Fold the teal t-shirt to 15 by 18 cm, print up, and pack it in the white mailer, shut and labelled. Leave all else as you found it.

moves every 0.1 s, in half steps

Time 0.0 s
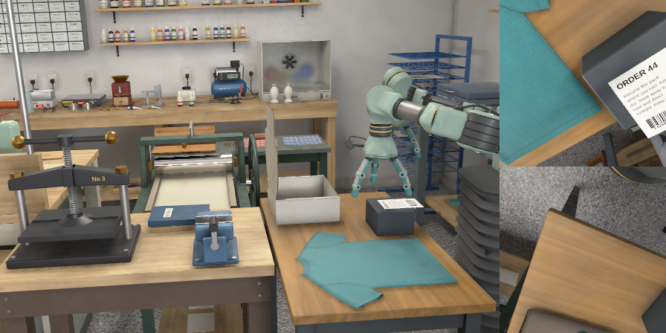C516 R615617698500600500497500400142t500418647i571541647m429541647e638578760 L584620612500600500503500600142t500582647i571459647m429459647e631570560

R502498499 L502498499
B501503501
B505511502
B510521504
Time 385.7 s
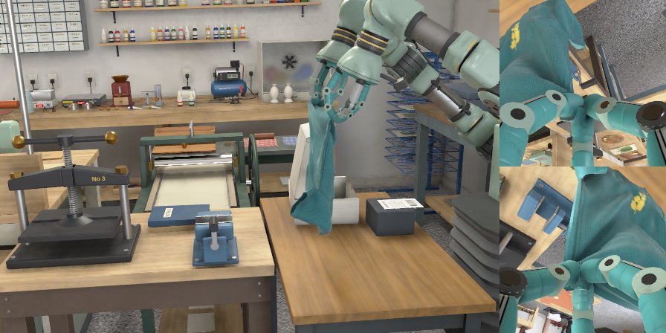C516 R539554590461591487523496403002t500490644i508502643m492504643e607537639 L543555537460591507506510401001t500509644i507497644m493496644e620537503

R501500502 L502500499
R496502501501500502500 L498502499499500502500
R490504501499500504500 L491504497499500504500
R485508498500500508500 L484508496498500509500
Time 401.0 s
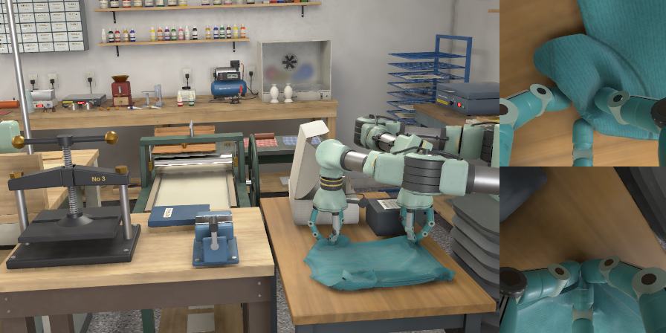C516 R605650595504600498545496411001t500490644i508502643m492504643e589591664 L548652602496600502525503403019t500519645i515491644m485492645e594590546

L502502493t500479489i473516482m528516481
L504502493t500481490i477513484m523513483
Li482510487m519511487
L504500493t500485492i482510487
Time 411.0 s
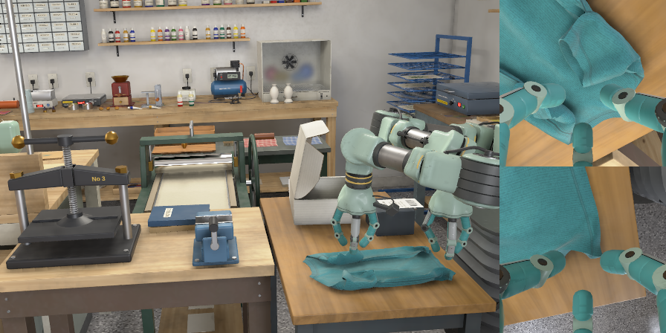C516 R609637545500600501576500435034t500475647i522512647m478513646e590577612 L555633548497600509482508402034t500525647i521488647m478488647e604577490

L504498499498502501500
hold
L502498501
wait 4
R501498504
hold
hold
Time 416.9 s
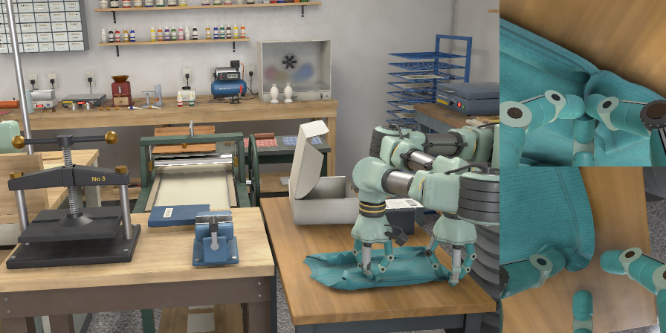C516 R611652541500600500576501435034t500475646i522512647m478513646e589587607 L565650544500600500457500410000t500510643i507497642m493497642e604584486

R503506503
R503506503
R502506501
R502504501
R502504501
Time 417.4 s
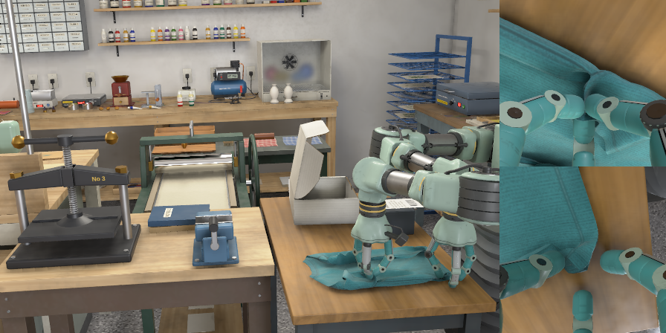C516 R611653541499600500576501435034t500475646i522512647m478513646e589588607 L565650544500600500457500410000t500510643i507497642m493497642e604584486

Rt500499501
R501502504i499500500m501500500
Rt500505498i492496497m507496497
R499504504t500503500i497499500m503498500
Rt500505499i494496498m506496498
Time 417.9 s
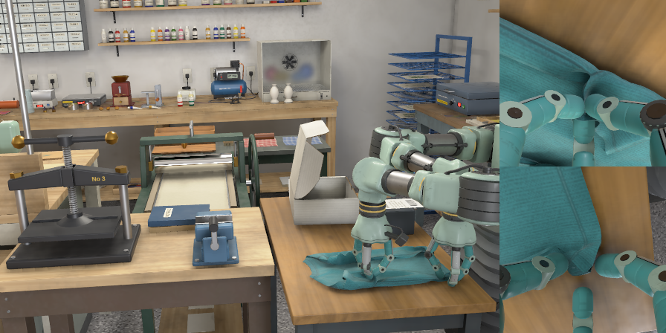C516 R611653542499600501576501435026t500478645i517510646m482511645e589588607 L565650544500600500457500410000t500510643i507497642m493497642e604584486

R499502504t500512495i485491492m515491492
Rt500501500i497498499m503499499
Rt500503499i494497498m505497498
R502500501t500505499i494496498m506497498
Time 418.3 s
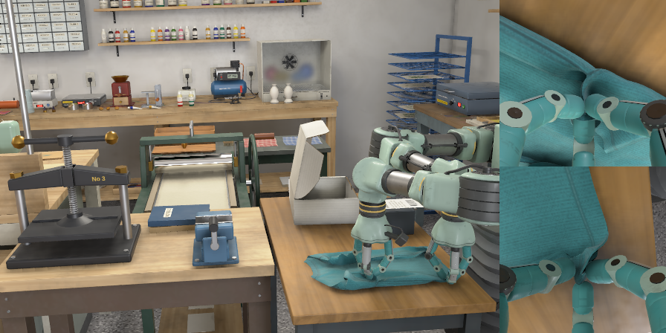C516 R611653542499600500576501435009t500485643i509505642m490506642e589588608 L565650544500600500457500410000t500510643i507497642m493497642e604584486

Rt500502500i496498499m504498499
R502502501t500499501i501500501m500500501
Rt500498502i503501502m497502503
R502502501t500497503i504502503m496502503
Rt500496503m496502503
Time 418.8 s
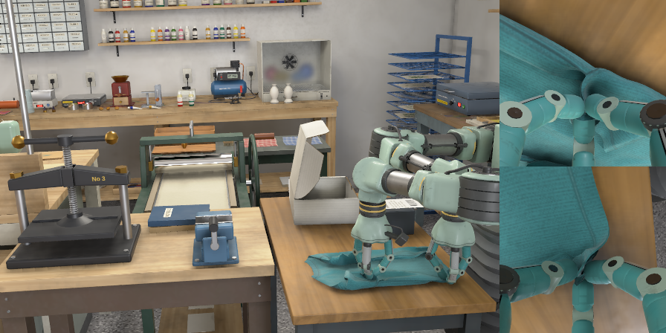C516 R611653542499600500576501435007t500487643i509505644m490506644e589588608 L565650544500600500457500410000t500510643i507497642m493497642e604584486

Ri503502502
Rm498501501
Ri503501501m498501501
R501504504t500496503i503502501m497501501
R501502504i503502501m497502501
R499502504t500498503i501501501m499500501
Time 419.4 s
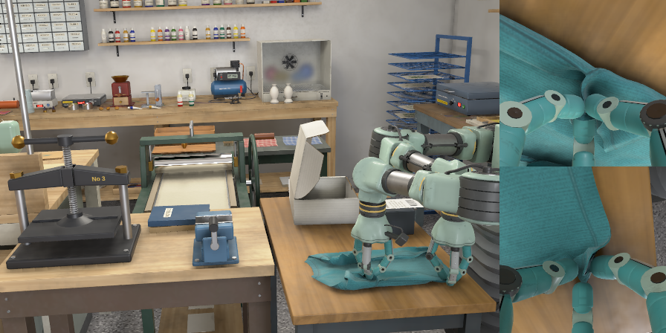C516 R611653542499600500576501435014t500487644i514508646m486508646e589588608 L565650544500600500457500410000t500510643i507497642m493497642e604584486

R499502504t500502499i490494495m510494495
R497504505t500510495i480488488m520488488
R497502505t500517489i472484479m528484479 Lm522511484
R499502504t500517490
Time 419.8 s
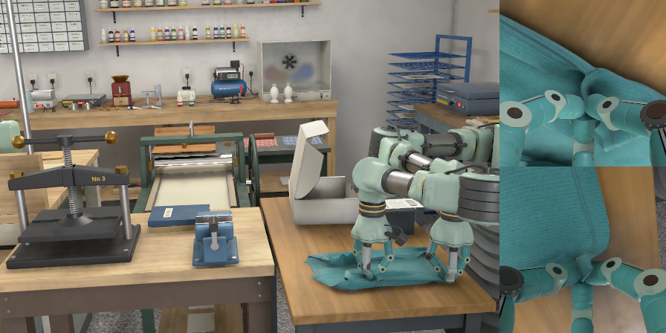C516 R610653543499600500576501435001t500490643i507504643m493504643e589588608 L565650544500600500457500410000t500510643i507497642m493497642e604584486

R499502504
Lt500482489m522511483
hold
hold
Li478512483
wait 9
R501500504498500501500 L501496504
R500496506498500499500 L501492504
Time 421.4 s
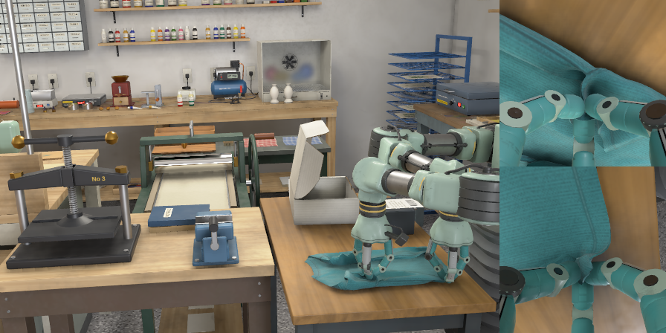C516 R610653543499600500576500435001t500490643i507505643m493504643e589589609 L565650544500600500457500410000t500510643i507497642m493497642e604584486

R500492508496500499500 L502486506
R501486510 L500480508498500501500
R502480512496500499500 L501476510
R502476514496500499500i477486481 L502474512
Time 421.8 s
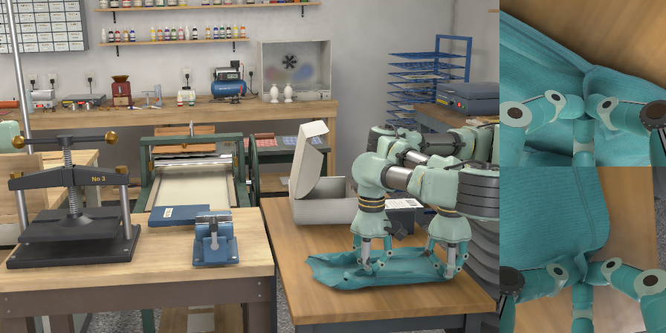C516 R610651544500600498576498435001t500490643i507505643m493504643e588588611 L565647546500600500457500410000t500510643i507497642m493497642e604582488

R502476514494500500500 L502474512
R500478515494500500500 L500476515
R500480515494500500500 L500476515
R501482518494500500500 L501478516498500501500
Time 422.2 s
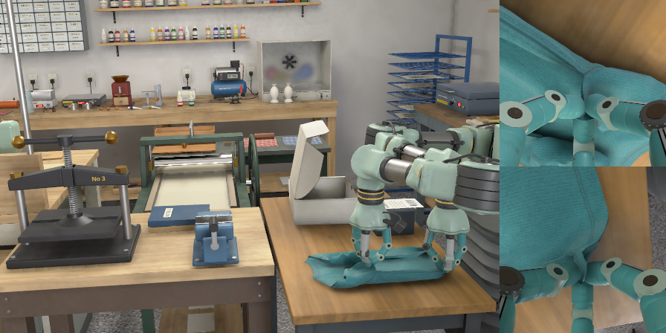C516 R609648546500600494576496435001t500490643i507504643m493504643e587587615 L564643548500600500457500410000t500510643i507497642m493497642e603580489

R501482518494500500500 L501478518
R502484520493500498500 L501480523
R500486521493500498500 L501480525498500501500
R501488523491500498500 L500482527496500501500
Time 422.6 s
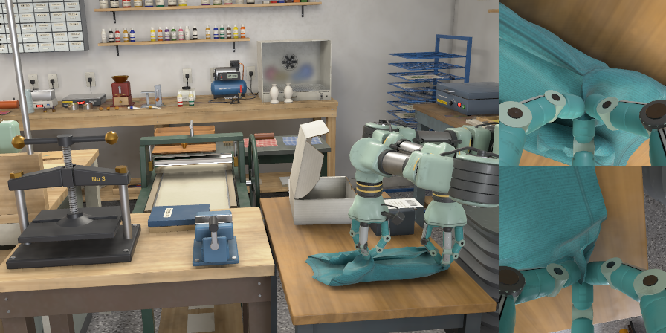C516 R609646549501599490576493435001t500490643i507504643m493504643e586587620 L564640551500600499457499410000t500510643i507497642m493497642e602577492

R501488523492500500500 L500486527
R501490523492500500500 L500490527
R500494521492500500500 L501494525498500499500
R502498520491500498500 L501496525
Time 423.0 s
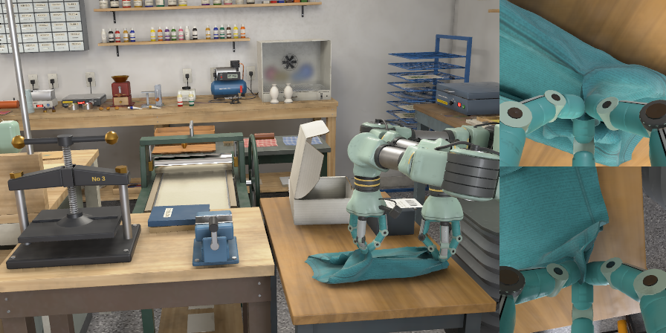C516 R609644553501599485576489436001t500490643i507504643m493504643e585588626 L564639555500600497457497410000t500510643i507497642m493497642e601576497

R500500521491500498500 L501498525496500499500
R501502523 L501498525
R500502521494500500500 L501498525
R502504520492500500500 L501498523
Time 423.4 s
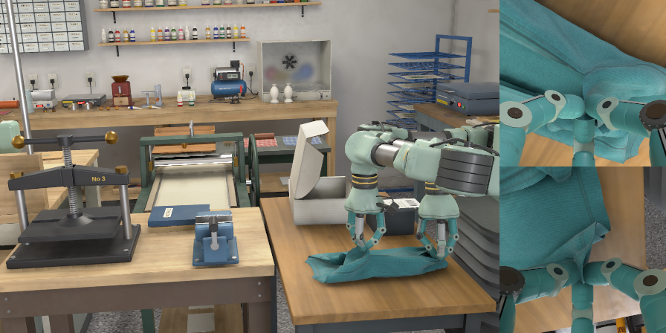C516 R609645556502598481576486436001t500490643i507504643m493504643e584590632 L563639559500600495457496410000t500510643i507497642m493497642e599575502

R501504518492500500500 L500500521
R501504518492500500500 L501500518
R501504516494500500500 L501502518
R502506514494500500500 L503504516
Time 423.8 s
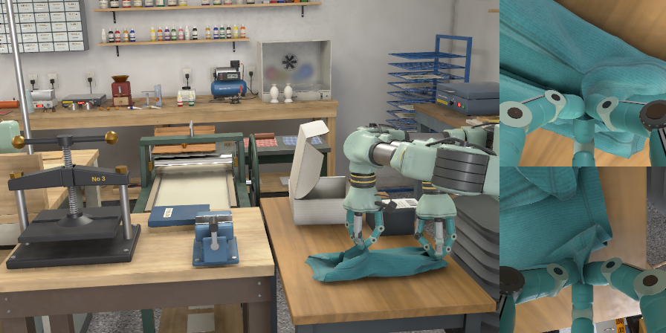C516 R608646559502597476576483437001t500490643i507504643m493504643e584593638 L563640563500600495457496410000t500510643i507497642m493497642e598576504

R502508512494500500500 L502506514
R502510512491500498500 L502508514
R502510512491500498500 L502510512
R501510510 L502510512
